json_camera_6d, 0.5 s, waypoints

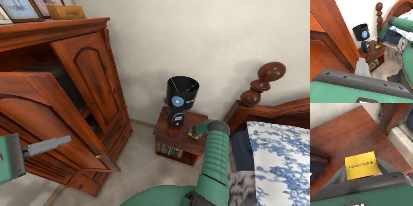R 396 307 1039, 26 37 89, 84 37 -40, 98. L -317 132 367, 57 -10 82, 48 84 -23, 0. Base. Camera 991, 0 -74 -67
{"right": {"position": [0.396, 0.307, 1.039], "rotation": [0.473, -0.853, 0.220, 0.842, 0.365, -0.397], "gripper": 0.098}, "left": {"position": [-0.317, 0.132, 0.367], "rotation": [0.666, -0.527, -0.528, 0.484, 0.844, -0.231], "gripper": 0.000}, "base": [0.000, 0.000, 0.000]}

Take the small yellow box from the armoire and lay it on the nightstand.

{"right": {"position": [0.400, 0.325, 1.062], "rotation": [0.472, -0.855, 0.217, 0.843, 0.365, -0.396], "gripper": 0.092}, "left": {"position": [-0.316, 0.130, 0.368], "rotation": [0.665, -0.527, -0.529, 0.488, 0.843, -0.227], "gripper": 0.000}, "base": [0.000, 0.000, 0.000]}
